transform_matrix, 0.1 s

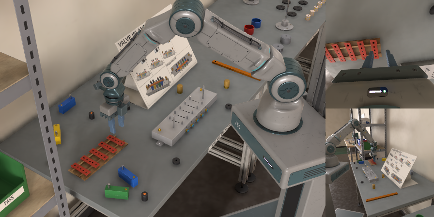R 552 -281 67, -1 0 -100, -85 -52 0, 36. Base. Camera 859 969 1148, -29 -73 -62, -93 36 0
matrix: 0.519 -0.855 -0.008 0.552 -0.855 -0.519 0.004 -0.281 -0.007 0.004 -1.000 0.067; gripper: 0.036
base: 0.000 0.000 0.000

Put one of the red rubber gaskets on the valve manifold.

matrix: 0.506 -0.863 0.003 0.552 -0.863 -0.506 -0.001 -0.284 0.002 -0.002 -1.000 0.054
base: 0.000 0.000 0.001
